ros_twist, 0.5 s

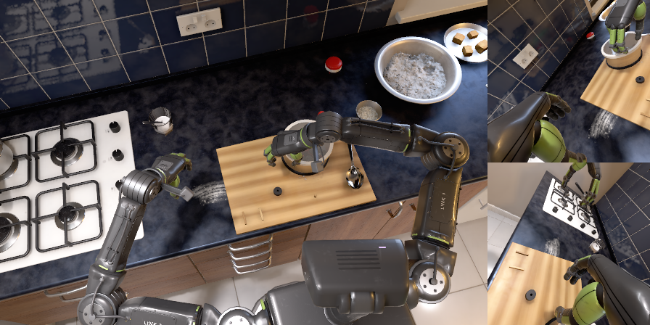R 467 -18 185, 1 -1 -100, 38 92 -1, 46, tips 15 16 124, 24 77 125, 7 77 125, -10 40 66, -22 39 59. L 462 283 239, 0 -5 -100, -86 51 -3, 73, tips 15 -2 125, 21 -90 125, 4 -91 125, -13 -91 121, -28 -90 109. Base. Camera -39 186 1263, 44 -7 -89, -25 -97 -4

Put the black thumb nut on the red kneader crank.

right_twist: {linear: {x: -0.037, y: 0.041, z: -0.156}, angular: {x: 0.01, y: 0.01, z: 0.05}}
right_gripper: {position: 0.046}
right_thumb: {thumb_x: 0.000, thumb_y: 0.000, thumb_z: 0.000}
right_index: {index_x: 0.000, index_y: 0.000, index_z: 0.000}
right_middle: {middle_x: 0.000, middle_y: 0.000, middle_z: 0.000}
right_ring: {ring_x: 0.000, ring_y: 0.000, ring_z: 0.000}
right_little: {little_x: 0.000, little_y: 0.000, little_z: 0.000}
left_twist: {linear: {x: 0.000, y: 0.000, z: 0.000}, angular: {x: 0.00, y: 0.00, z: 0.00}}
left_gripper: {position: 0.073}
left_thumb: {thumb_x: 0.000, thumb_y: 0.000, thumb_z: 0.000}
left_index: {index_x: 0.000, index_y: 0.000, index_z: 0.000}
left_middle: {middle_x: 0.000, middle_y: 0.000, middle_z: 0.000}
left_ring: {ring_x: 0.000, ring_y: 0.000, ring_z: 0.000}
left_little: {little_x: 0.000, little_y: 0.000, little_z: 0.000}
cmd_vel: {linear: {x: 0.000, y: 0.000}, angular: {z: 0.000}}
